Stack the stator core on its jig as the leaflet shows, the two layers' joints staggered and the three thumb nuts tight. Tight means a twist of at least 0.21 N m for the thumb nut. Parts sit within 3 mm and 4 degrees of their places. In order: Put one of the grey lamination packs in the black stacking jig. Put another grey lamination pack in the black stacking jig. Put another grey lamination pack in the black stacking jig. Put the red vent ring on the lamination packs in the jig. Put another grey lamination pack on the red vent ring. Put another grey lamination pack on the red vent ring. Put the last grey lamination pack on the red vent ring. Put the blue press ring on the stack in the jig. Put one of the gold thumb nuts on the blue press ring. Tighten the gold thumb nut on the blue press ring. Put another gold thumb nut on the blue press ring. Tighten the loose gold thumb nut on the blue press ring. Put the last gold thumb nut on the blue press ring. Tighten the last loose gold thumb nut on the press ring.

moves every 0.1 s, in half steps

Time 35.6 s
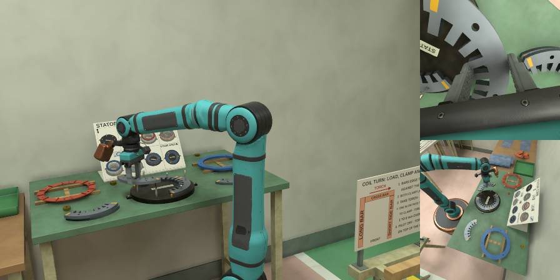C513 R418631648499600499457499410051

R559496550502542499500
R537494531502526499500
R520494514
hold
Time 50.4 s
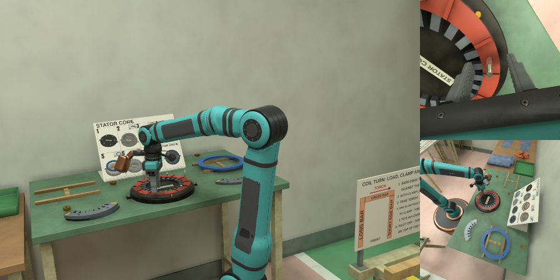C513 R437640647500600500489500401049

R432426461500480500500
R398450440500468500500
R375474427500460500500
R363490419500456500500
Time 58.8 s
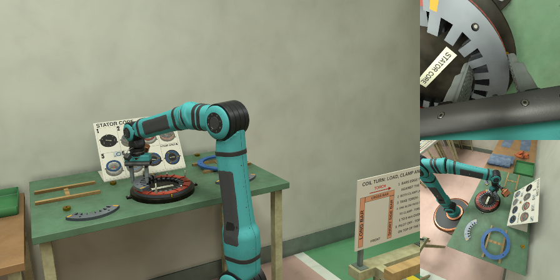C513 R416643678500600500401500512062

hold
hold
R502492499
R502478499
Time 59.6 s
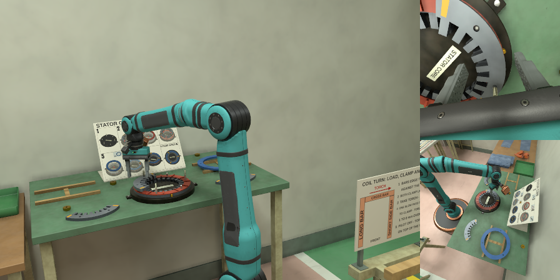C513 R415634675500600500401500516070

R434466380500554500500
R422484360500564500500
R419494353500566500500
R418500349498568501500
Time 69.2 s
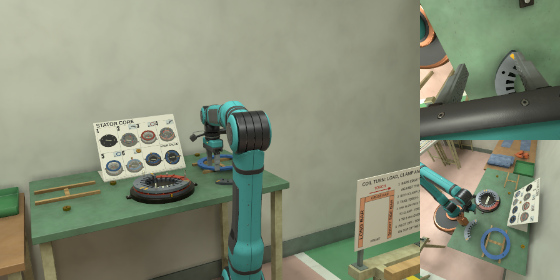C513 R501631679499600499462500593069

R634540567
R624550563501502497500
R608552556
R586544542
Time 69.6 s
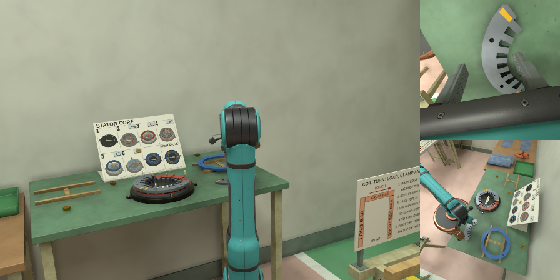C513 R521638689499600499463500593069

R562532530
R539520518
R518510508502500499500
hold
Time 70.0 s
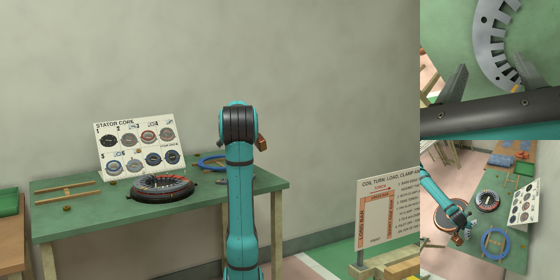C513 R527642692500600500463500593069

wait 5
R499498496
hold
hold
hold
R499506498
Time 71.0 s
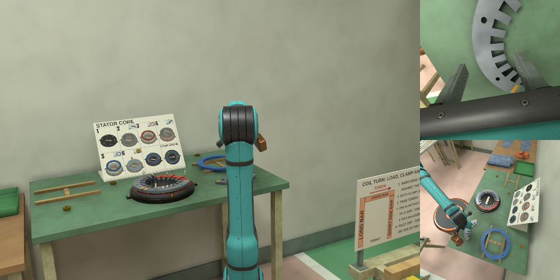C513 R527642692500600500463500593069

R499518498
R499540498
R499554498
R499552498
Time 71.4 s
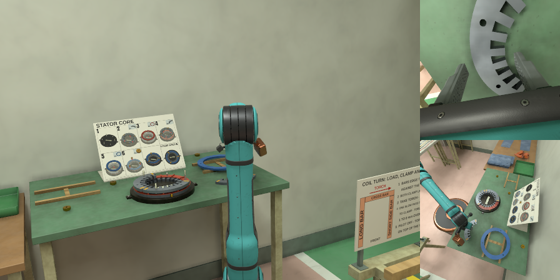C513 R527649692500600500463500593069

R501542497
hold
R501510497
hold
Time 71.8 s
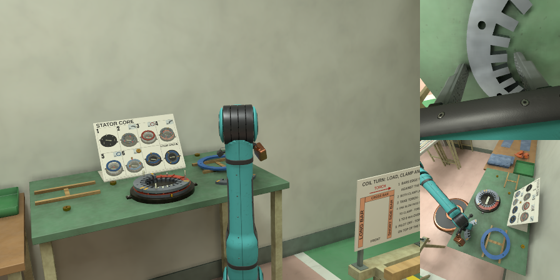C513 R527653692500600500463500593069

hold
hold
R499498498500500500460
R499498498500500500460
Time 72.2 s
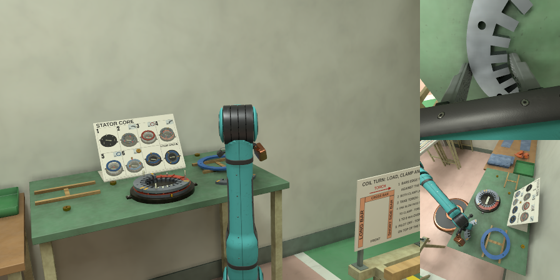C513 R527653692500600500463500593051

R499498498500500500460
R499496498500500500490
R499494498500500500490
R499484498500500500490
R499468498
R499438498
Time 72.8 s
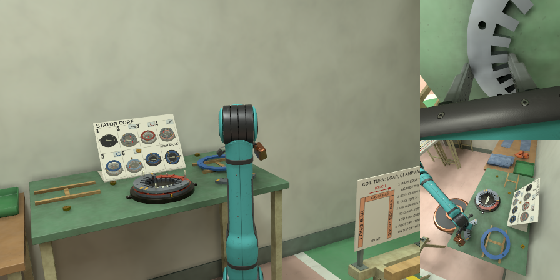C513 R527651692500600499463501593051

R495408498502496499500
R478384498502482499500
R453380500502462499500
R422406502501434502500
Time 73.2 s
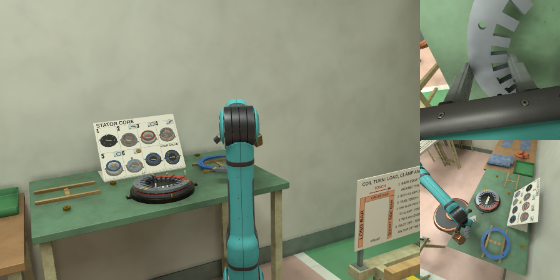C513 R523635692501600500452501588051

R394440503501410502500
R377470501501396502500
R367488503501388502500
R364494502501386502500
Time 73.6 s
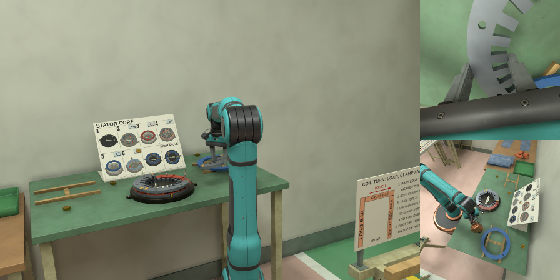C513 R503630693501600500411501546051

R364498502501386502500
R364498502501386502500
R365498504501386502500
R365498504499386503500
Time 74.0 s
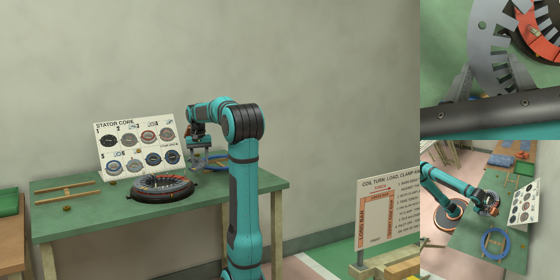C513 R481631694501600500402501481051

R367498503499388503500
R377500501499396503500
R392498502499408503500
R417496501499432503500
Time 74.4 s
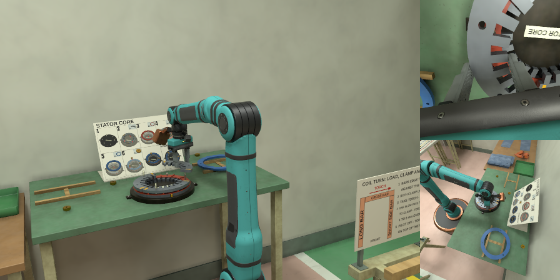C513 R461631695501600500428501430051

R445496501499452503500
R470494500
R487494499
hold
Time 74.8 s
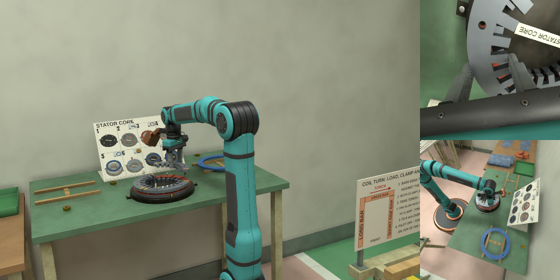C513 R456631695500600500440500420051

hold
hold
R499498498500498500500
R501502497
R501506497499498503500
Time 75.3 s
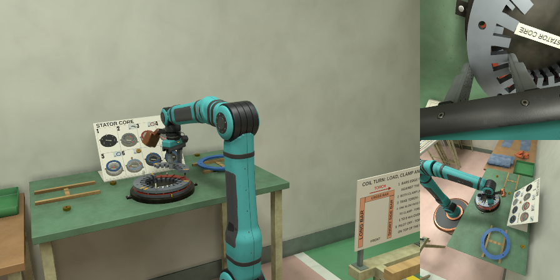C513 R455632695500600500440500420051

R502508499497500503500
R502512499496500506500
R500516500496500506500
R500518500496500506500
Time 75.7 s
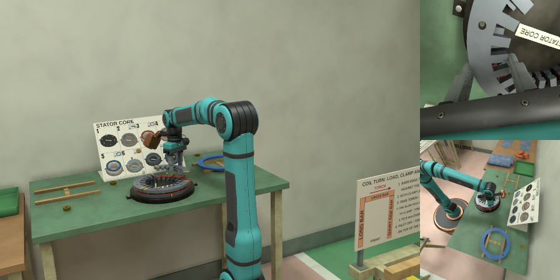C513 R456636695498600498441497420051

R502516499
R502514499
R500512500
R499510498501500497500
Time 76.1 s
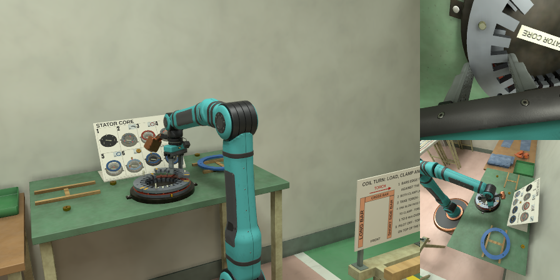C513 R456639695497600497440496420051

R499510498505500496500
R499512498505500496500
R499512498505500496500
R499512498
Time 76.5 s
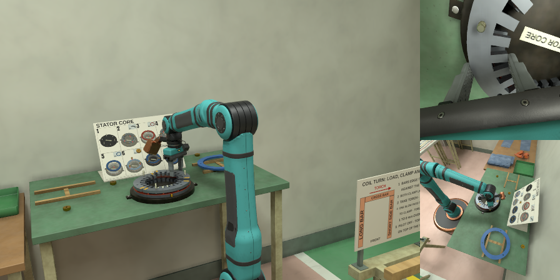C513 R456642695500600500440500420051

R499508498
R499504498
hold
hold
hold
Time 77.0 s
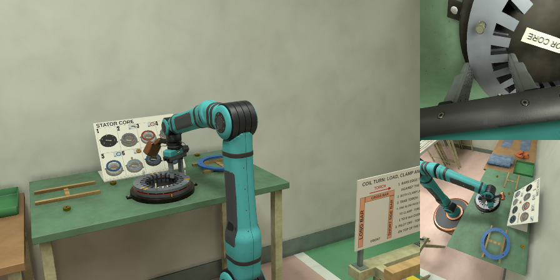C513 R456643695501600499440500420051

R499500498503500501516
hold
hold
hold
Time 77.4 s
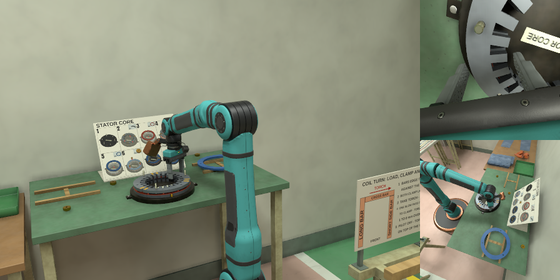C513 R455644695500600500440501420067

R501492497
R501480497
R505456502
R511428511500504500500
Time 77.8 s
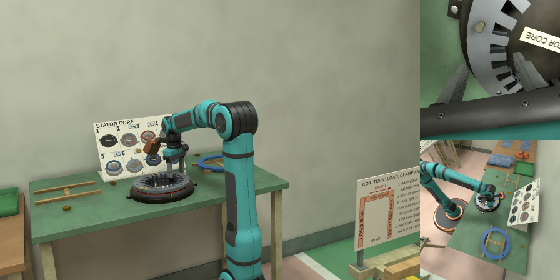C513 R456641695500600500440501420067

R525420538500514500478
R547436574500526500500
R568462607498538501500
R582482627498544501500
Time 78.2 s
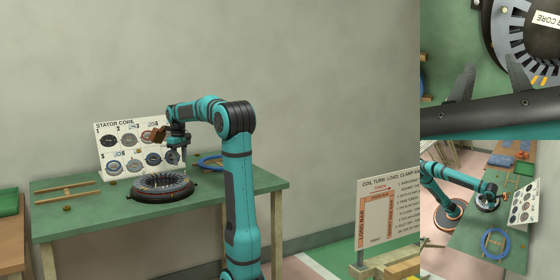C513 R462630705500600500431500428045

R587492634500548500500
R589498635502548499500
R585504637501548497500
R580510639501548497500
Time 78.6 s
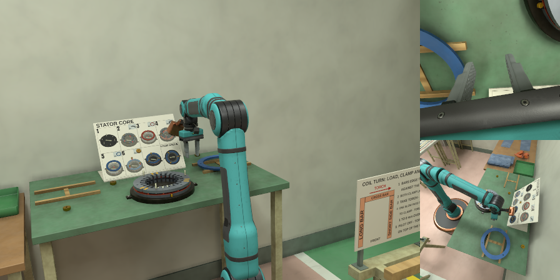C513 R476629727499600500414499449045

R563524634501546497500
R539540620502542499500
R514548593502534499500
R498544563502522499500
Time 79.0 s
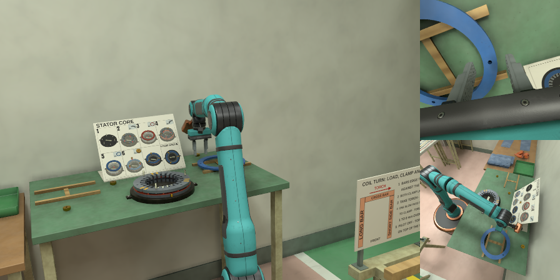C513 R484635748499600500404499471045

R492530535502512499500
R493514515502506499500
hold
hold
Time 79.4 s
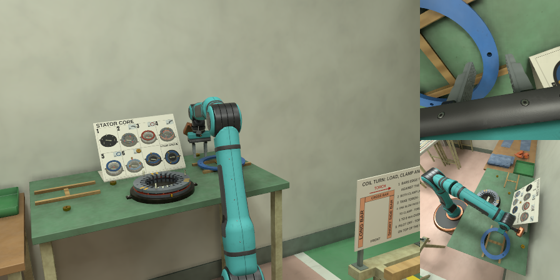C513 R483639753500600500403500477045

hold
R499508498
R501520497
R501540497
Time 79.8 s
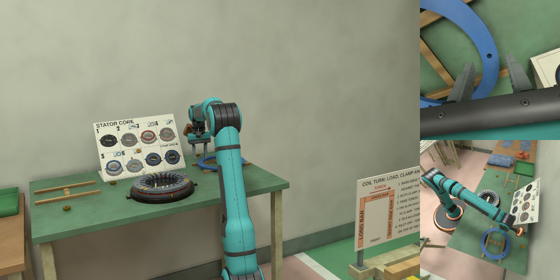C513 R483641753500600500403500477045

R499552498
R499552498
R499542498
hold
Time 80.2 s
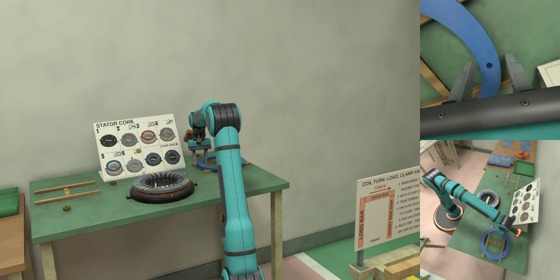C513 R483649753500600500403500477045

R500510496
R499500496500500500500
hold
R499496498
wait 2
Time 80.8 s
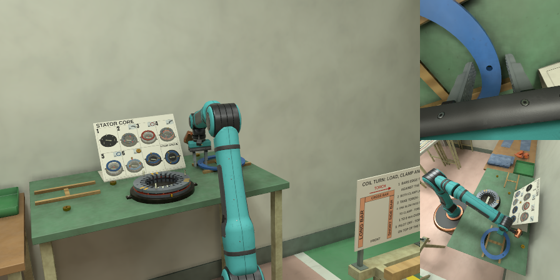C513 R483651753500600500403500477045

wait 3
R499496498500500500460
R499496498500500500460
R499496498500500500460
R499496498500500500490
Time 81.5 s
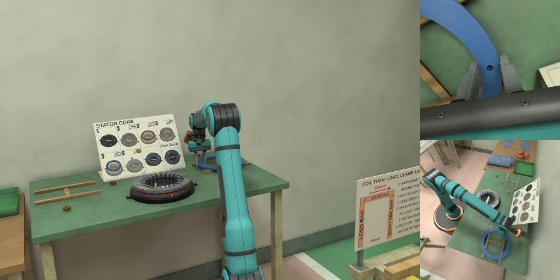C513 R483650753500600500403500477029

R501494497501500502490
R501486497500500504490
R501474497499500509500
R501458497497500516500
R504444499496500523500
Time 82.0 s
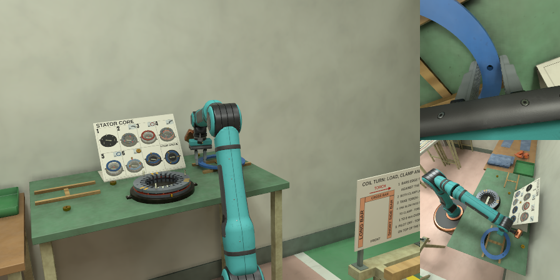C513 R483648753495600499403495477029

R508430499494500530500
R513416501492500535500
R518410502491500540500
R525408504491500540500
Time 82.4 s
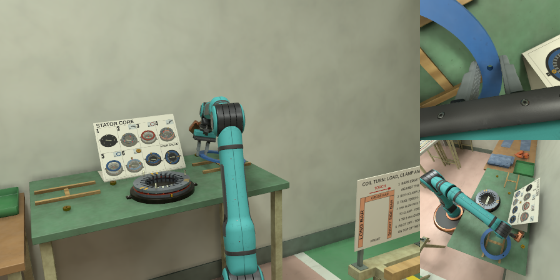C513 R484636753475597494406475478030

R527412505491500540500
R529414504492500537500
R529412504493500533500
R524406502495500526500
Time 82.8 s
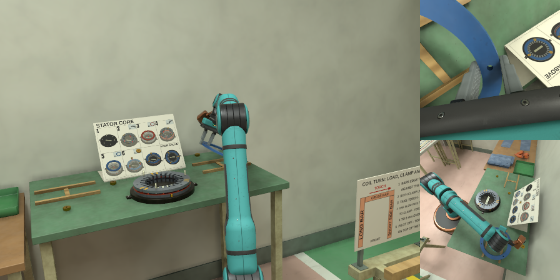C513 R489622754454588489414453480030

R516392498496500517500
R500388487497504510500
R481392473500508504500
R460410455501514502500
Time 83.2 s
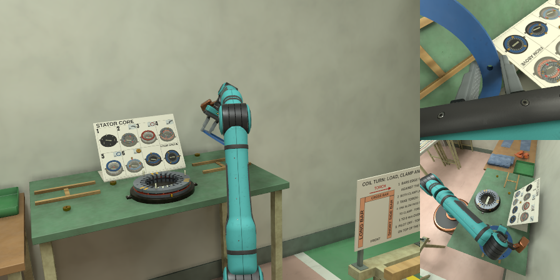C513 R490606753446583488419444484029

R442432441502520499500
R428456429501524497500
R422476422501526497500
R420488419501528497500
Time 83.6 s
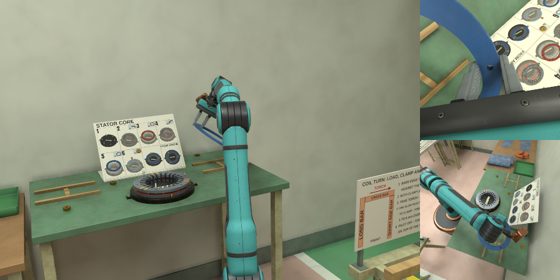C513 R479597743444583495418444494029

R420492419501528497500
R420494417500530496500
R422494416500530496500
R422494416500530496500
